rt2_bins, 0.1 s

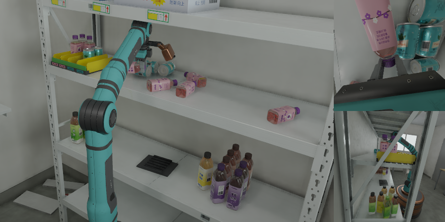R 587 83 573, 28 7 -96, 94 18 29, 30. Base. Camera -874 -625 1043, 85 33 -40, 38 -92 5

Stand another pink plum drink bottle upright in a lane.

0 128 128 128 128 128 128 254 128 128 128
